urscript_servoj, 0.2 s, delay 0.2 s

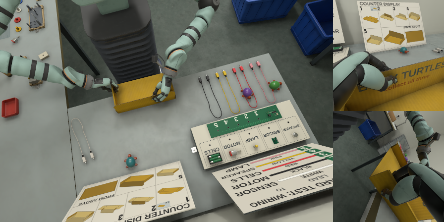R joints 64 60 -107 112 -67 -5 111, 350 -117 19, 26 21 -94, 0 98 22, 0, tips 13 36 101, 18 48 104, 5 49 103. L joints 25 40 -45 104 35 -35 83, 466 66 75, 7 -71 -70, -99 0 -10, 0, tips 16 -37 103, 18 -45 105, 7 -45 104. Torso joints 305. Base. Camera 816 71 853, -33 4 -94, 27 96 -6
servoj([1.1180, 1.0507, -1.8744, 1.9469, -1.1707, -0.0888, 1.9296]) # right
rq_move(255) # right
set_thumb([0.013, 0.036, 0.101]) # right
set_index([0.018, 0.048, 0.104]) # right
set_middle([0.005, 0.049, 0.103]) # right
servoj([0.4343, 0.7018, -0.7936, 1.8235, 0.6032, -0.6095, 1.4540]) # left
rq_move(255) # left
set_thumb([0.016, -0.037, 0.103]) # left
set_index([0.018, -0.045, 0.105]) # left
set_middle([0.007, -0.045, 0.104]) # left
set_torso([0.305])
set_base([0.000, 0.000, 0.0000])

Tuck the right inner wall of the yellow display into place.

servoj([1.1178, 1.0523, -1.8679, 1.9443, -1.1726, -0.0806, 1.9290]) # right
set_thumb([0.017, 0.063, 0.084]) # right
set_index([0.016, 0.024, 0.091]) # right
set_middle([0.004, 0.036, 0.096]) # right
servoj([0.4473, 0.7081, -0.7972, 1.8207, 0.6236, -0.6249, 1.4557]) # left
set_thumb([0.019, -0.072, 0.078]) # left
set_index([0.016, -0.019, 0.089]) # left
set_middle([0.004, -0.032, 0.097]) # left
set_base([0.000, 0.000, 0.0001])
